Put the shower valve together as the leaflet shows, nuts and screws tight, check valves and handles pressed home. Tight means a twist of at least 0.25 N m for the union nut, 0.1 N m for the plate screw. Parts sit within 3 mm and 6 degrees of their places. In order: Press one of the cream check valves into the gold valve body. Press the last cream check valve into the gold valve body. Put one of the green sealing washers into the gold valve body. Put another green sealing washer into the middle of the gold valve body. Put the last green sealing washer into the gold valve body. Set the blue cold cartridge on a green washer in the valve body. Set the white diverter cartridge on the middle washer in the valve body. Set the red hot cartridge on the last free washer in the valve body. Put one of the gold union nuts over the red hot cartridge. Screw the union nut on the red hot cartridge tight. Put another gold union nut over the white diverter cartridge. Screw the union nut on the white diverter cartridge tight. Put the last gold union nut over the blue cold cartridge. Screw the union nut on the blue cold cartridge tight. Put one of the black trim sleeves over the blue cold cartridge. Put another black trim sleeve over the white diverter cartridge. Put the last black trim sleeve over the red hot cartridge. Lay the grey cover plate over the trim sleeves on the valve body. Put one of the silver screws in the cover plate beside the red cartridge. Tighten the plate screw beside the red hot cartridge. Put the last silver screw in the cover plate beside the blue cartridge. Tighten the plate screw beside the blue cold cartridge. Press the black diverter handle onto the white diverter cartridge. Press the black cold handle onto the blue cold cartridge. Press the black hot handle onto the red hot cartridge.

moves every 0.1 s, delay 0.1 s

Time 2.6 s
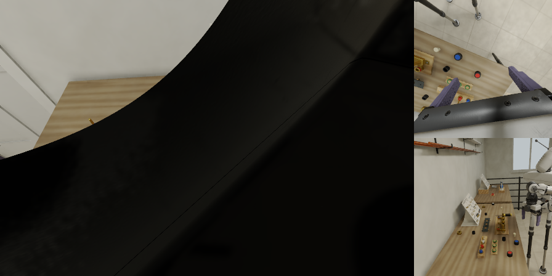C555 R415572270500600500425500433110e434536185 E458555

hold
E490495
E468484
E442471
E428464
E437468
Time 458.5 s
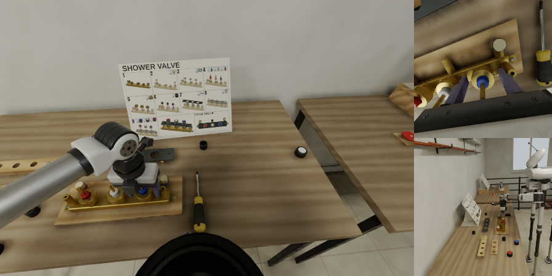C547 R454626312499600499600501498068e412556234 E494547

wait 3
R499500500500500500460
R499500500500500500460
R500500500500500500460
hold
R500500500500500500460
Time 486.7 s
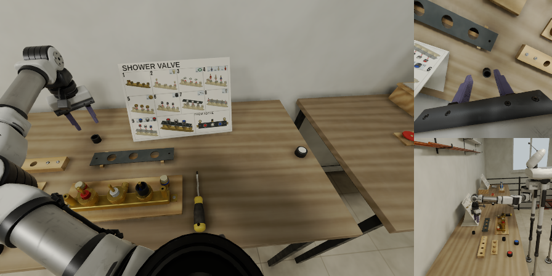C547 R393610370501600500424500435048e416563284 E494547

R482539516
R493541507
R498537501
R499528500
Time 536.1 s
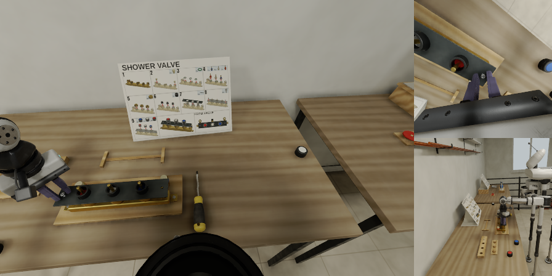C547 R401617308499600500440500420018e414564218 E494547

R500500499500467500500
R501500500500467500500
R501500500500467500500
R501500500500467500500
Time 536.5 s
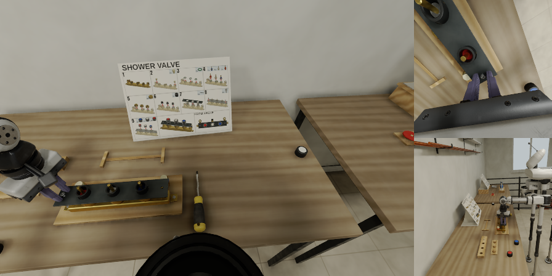C547 R401617307499600500482500402018e415561218 E494547

R500500500500467500500
R500500501501467500500
R500500500501467500500
R500500500500467500500
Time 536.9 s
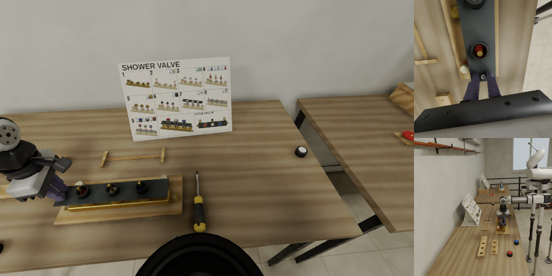C547 R401617308500600500528500404018e415559218 E494547

R500500500500467500500
R500500501500466500500
R500500500500466500500
R500500500500467500500
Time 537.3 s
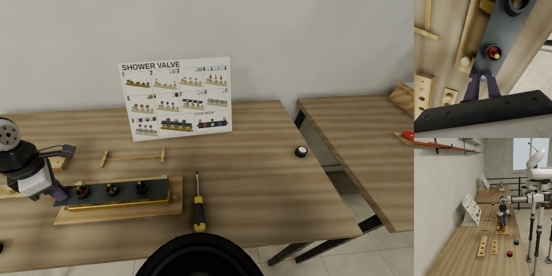C547 R401617308500600500564500423018e416556218 E494547

R500500500500467500500
R500500499500473500500
R499500499500485500500
hold
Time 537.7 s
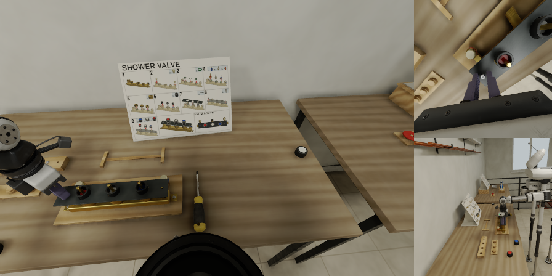C547 R401617307500600499591500458018e417553219 E494547

R500500500
hold
hold
hold
hold
R500500500500500500483
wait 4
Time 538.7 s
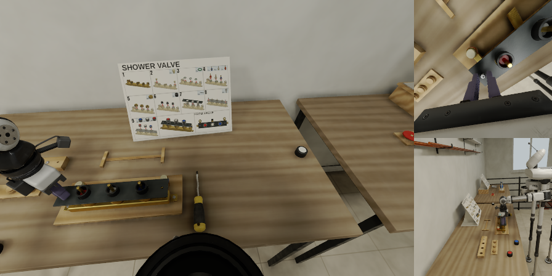C547 R401617307500600499592500462017e417553219 E494547

hold
hold
hold
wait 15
R500500500500507500500
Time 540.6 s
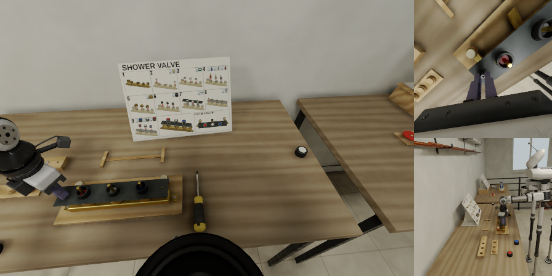C547 R401617307500600499592500462010e417553219 E494547

R500500500500521500500
R500500500500534500500
R500500500500539500500
R500500500500540500500
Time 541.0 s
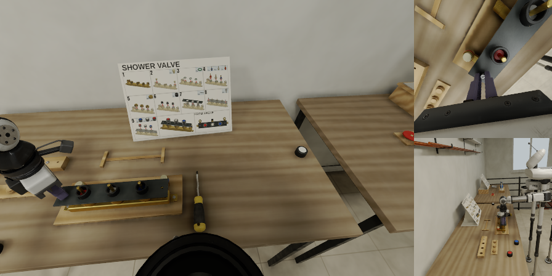C547 R401617307500600500575500434010e416555218 E494547

R500500500500540500500
R500500500500540500500
R500500500500540500500
R500500500500540500500
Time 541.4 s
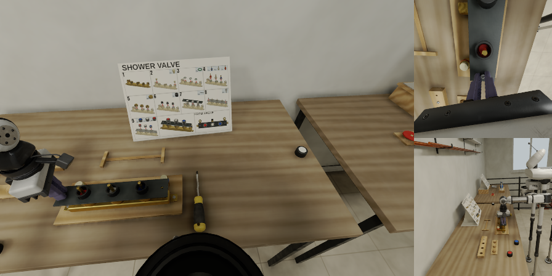C547 R401617307499600500529500404010e416558218 E494547

R501500500500540500500
R501500500500540500500
R500500500499540500500
R500500500499540500500
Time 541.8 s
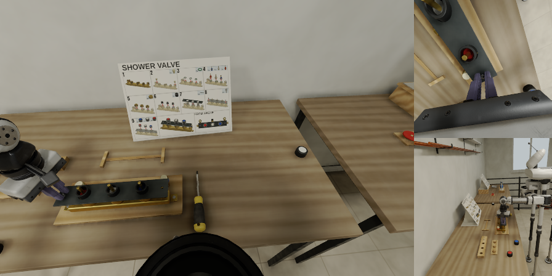C547 R401617307499600500474500403010e415562218 E494547

R500500500500540500500
R500500500500540500500
R500500500500533500500
R500500500500518500500
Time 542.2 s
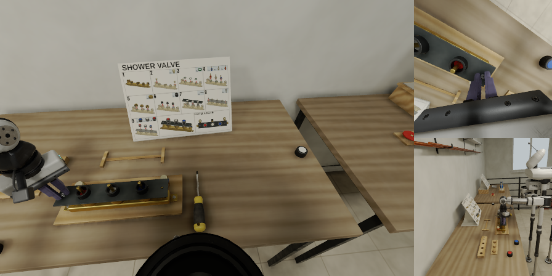C547 R401617307499600500427500432010e414564218 E494547

R500500500500506500500
hold
hold
R500500500500500500515
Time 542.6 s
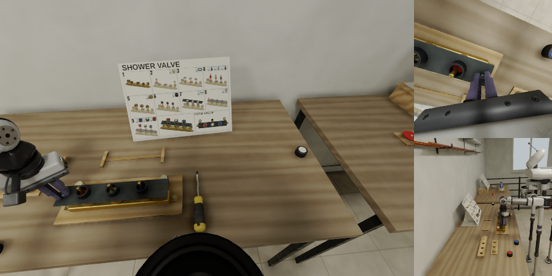C547 R401617307499600500420500439010e414565218 E494547

R500500500500500500507
hold
hold
hold
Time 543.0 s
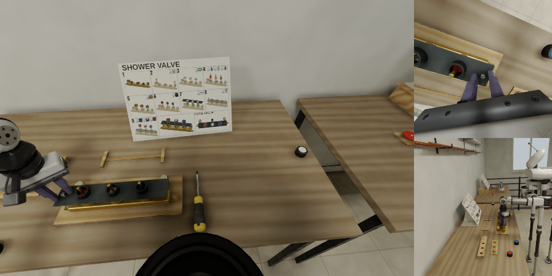C547 R401617307499600500420500439025e414565218 E494547

hold
hold
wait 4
R500500500500494500500
R500500500500482500500
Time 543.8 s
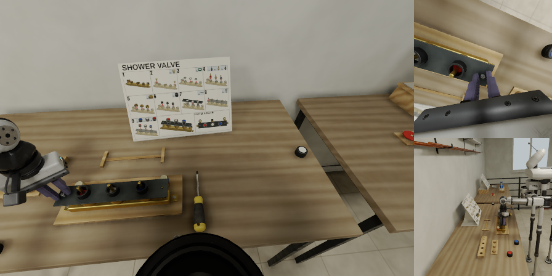C547 R401617307499600500421500439017e414565218 E494547

R500500500500472500500
R500500500500467500500
R500500500500467500500
R500500500500467500500
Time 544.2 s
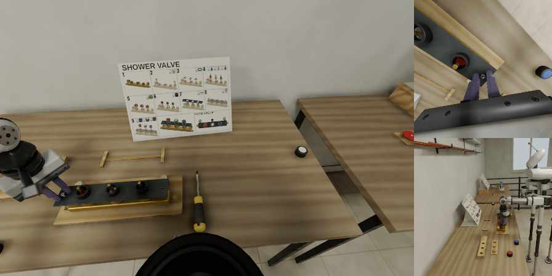C547 R401617307499600500450500414017e414564218 E494547

R500500500500467500500
R500500499500467500500
R500500499500467500500
R501500500500472500500
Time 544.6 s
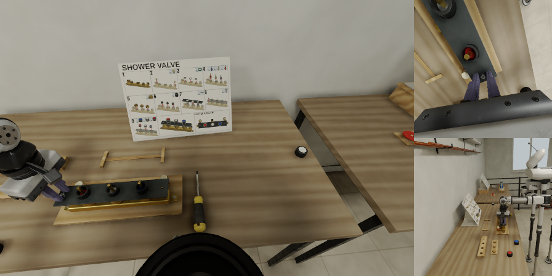C547 R401617307499600500493499400017e415561218 E494547

R501500501501484500500
hold
R500500500500500500500
hold
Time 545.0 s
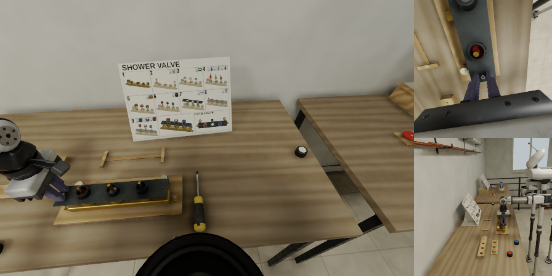C547 R401617307499600500513500401017e415560218 E494547

hold
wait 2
R500499500500500500483
hold
hold
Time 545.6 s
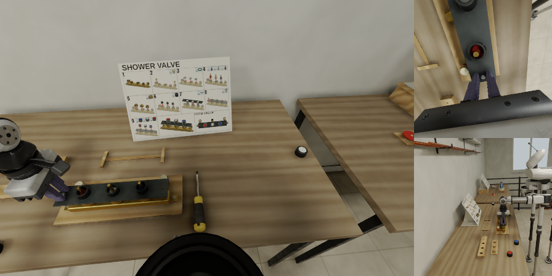C547 R401617307499600500513500401016e415560218 E494547

hold
hold
hold
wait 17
R500500500500506500500
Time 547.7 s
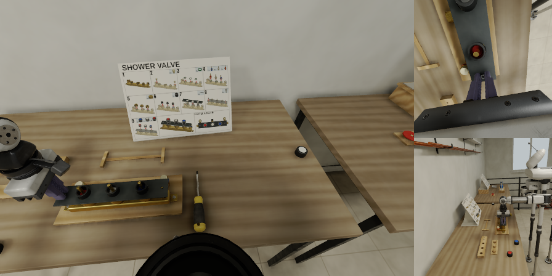C547 R401617307499600500513500401010e415560218 E494547

R500500500500518500500
R500500500500528500500
R500500500500533500500
R500500500500534500500
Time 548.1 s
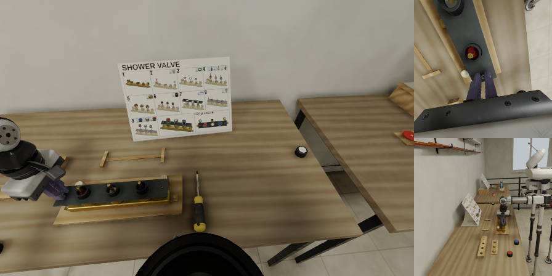C547 R401617307499600500497500400010e415561218 E494547

R500500500500533500500
R500500500500533500500
R500500500500533500500
R500500500500533500500
